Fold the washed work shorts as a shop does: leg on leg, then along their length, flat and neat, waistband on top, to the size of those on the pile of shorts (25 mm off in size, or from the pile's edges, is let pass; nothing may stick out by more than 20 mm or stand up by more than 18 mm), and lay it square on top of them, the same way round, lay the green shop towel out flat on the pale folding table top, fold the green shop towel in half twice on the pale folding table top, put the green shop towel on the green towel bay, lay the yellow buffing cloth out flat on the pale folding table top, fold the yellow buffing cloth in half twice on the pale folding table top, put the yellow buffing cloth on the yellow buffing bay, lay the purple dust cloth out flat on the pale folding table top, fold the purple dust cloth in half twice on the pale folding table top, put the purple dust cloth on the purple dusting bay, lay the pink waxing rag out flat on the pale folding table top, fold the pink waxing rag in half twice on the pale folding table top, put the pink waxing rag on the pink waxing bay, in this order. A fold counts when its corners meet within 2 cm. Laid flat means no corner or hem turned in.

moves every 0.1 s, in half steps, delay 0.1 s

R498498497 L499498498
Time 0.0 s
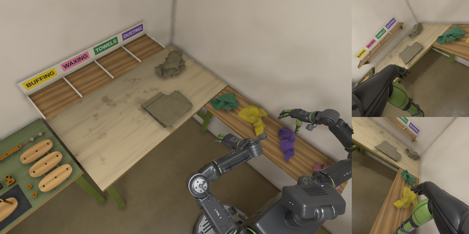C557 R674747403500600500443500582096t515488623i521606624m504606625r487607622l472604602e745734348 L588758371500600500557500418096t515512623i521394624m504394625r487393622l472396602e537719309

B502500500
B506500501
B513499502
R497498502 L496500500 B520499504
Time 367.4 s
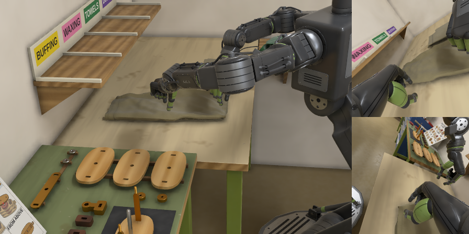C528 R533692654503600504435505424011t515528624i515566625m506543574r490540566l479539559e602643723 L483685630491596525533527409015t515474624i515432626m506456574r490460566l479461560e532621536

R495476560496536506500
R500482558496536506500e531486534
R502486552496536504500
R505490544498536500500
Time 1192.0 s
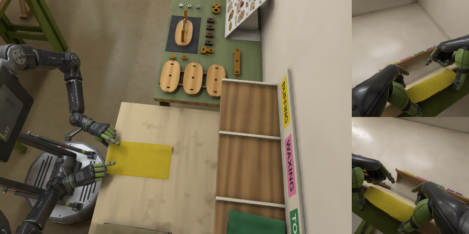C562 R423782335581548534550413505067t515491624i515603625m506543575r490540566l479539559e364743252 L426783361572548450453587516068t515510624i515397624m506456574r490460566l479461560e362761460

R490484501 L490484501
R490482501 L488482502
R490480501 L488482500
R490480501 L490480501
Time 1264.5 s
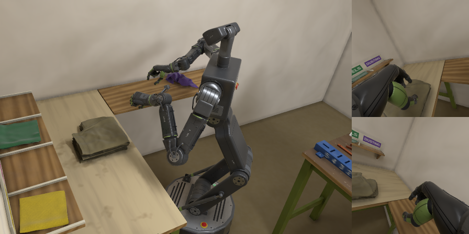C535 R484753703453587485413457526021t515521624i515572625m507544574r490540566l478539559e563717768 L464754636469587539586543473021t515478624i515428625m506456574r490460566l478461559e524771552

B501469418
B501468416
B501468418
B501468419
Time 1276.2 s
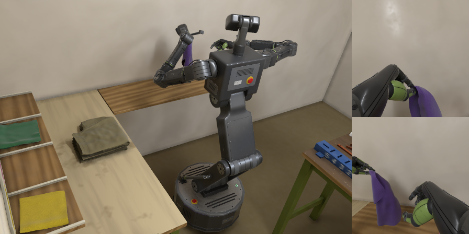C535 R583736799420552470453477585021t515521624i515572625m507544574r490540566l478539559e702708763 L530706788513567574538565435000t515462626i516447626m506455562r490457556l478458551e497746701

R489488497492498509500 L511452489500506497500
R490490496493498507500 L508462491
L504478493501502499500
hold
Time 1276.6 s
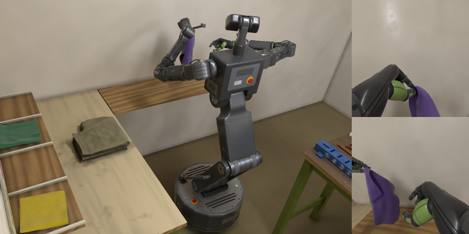C535 R581734799418546466453479585021t515521624i515572625m507544574r490540566l478539559e701710764 L532697787516566573537564433000t515462626i516447626m506455562r490457556l478458551e497741704

hold
hold
R499498496
hold
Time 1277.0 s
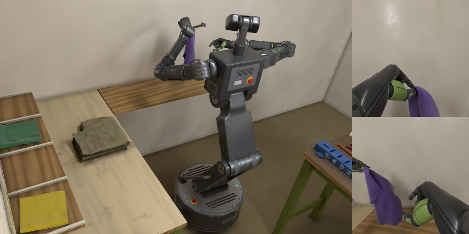C535 R581734799418546466453479585021t515521624i515572625m507544574r490540566l478539559e701710764 L532696786517566573537565433000t515462626i516447626m506455562r490457556l478458551e497741704

R497498494
hold
hold
hold
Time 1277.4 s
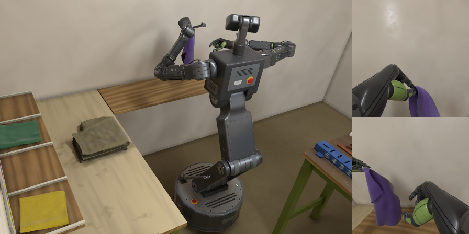C535 R581734799418546466453479585021t515521624i515572625m507544574r490540566l478539559e701710764 L532696786517566573537565433000t515462626i516447626m506455562r490457556l478458551e497741704

hold
hold
hold
hold
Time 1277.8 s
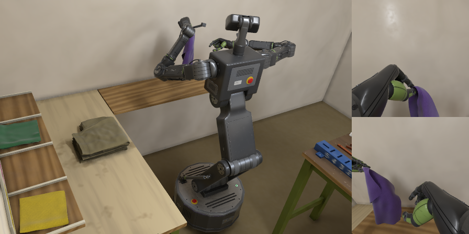C535 R581734799418546466453479585021t515521624i515572625m507544574r490540566l478539559e701710764 L532696786517566573537565433000t515462626i516447626m506455562r490457556l478458551e497741704

hold
hold
hold
hold
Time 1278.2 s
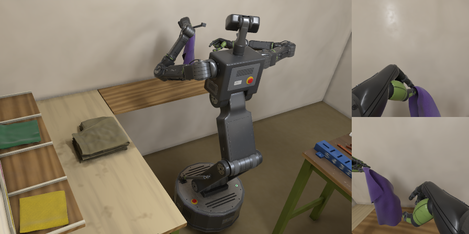C535 R581734799418546466453479585021t515521624i515572625m507544574r490540566l478539559e701710764 L532696786517566573537565433000t515462626i516447626m506455562r490457556l478458551e497741704

hold
hold
hold
hold
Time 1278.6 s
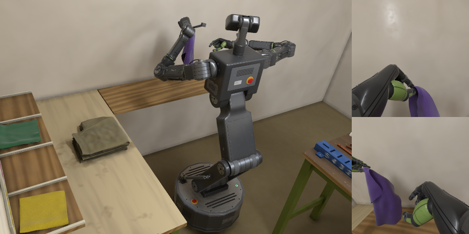C535 R581734799418546466453479585021t515521624i515572625m507544574r490540566l478539559e701710764 L532696786517566573537565433000t515462626i516447626m506455562r490457556l478458551e497741704

hold
hold
hold
hold
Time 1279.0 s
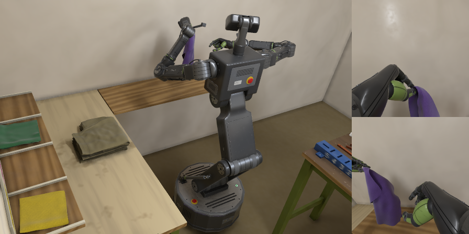C535 R581734799418546466453479585021t515521624i515572625m507544574r490540566l478539559e701710764 L532696786517566573537565433000t515462626i516447626m506455562r490457556l478458551e497741704

hold
hold
hold
hold
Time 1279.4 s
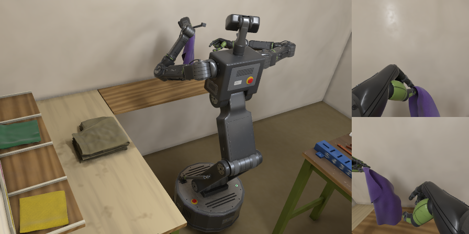C535 R581734799418546466453479585021t515521624i515572625m507544574r490540566l478539559e701710764 L532696786517566573537565433000t515462626i516447626m506455562r490457556l478458551e497741704

hold
hold
R494496494497498500500t500501500i500498500 L499498499500504500500
R490492493496496501500t500505499i500495499r500500499 L499498499500508500500
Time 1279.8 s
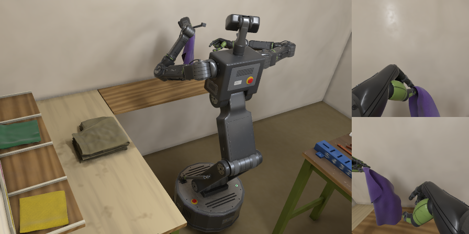C535 R581734799418545466452479585021t515521624i515572625m507544574r490540566l478539559e701710764 L533696786517566573537565433000t515462626i516447626m506455562r490457556l478458551e497741704

R484488493494496503500t500504500i500496500r500500501 L496498499500512500500
R480486492496494504500t500504500i500497500r500501500 L496498499500516500500
R477484489494492506500t500501500i500500501r500500501 L494498497500520500500
R476484487492492506500t500503499i500497499r500500499 L494498497501522499500
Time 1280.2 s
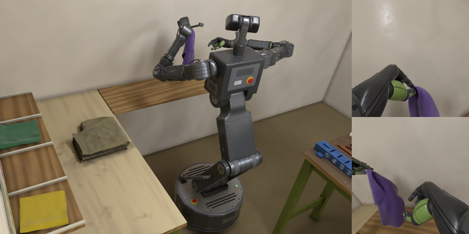C535 R577731797419541459449481584015t515526624i515568625m507544574r490541566l478539559e698712767 L532696787526566570528565429000t515462626i516447626m506455562r490457556l478458551e494741702

R477482489492494506500t500499500i499500500r500499500 L497498497501522499500
R477482489492492506500i500501500 L496496499500522500500
R477482489492492506500 L494496497500522500500
R476480490492492506500 L493496499500522500500
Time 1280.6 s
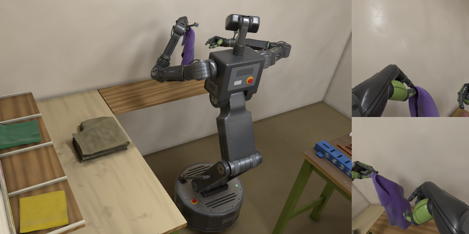C535 R572728795419536453445484582015t515526624i515568625m507544574r490540566l478539559e695713769 L532696787536566566518565426000t515462626i516447626m506455562r490457556l478458551e492741699

R474482489492492506500r500501500 L494498500500522500500
R474484489492492506500 L496496499501522499500
R474486489493492504500 L496496499501522499500
R476486487493492504500 L494496500500522500500
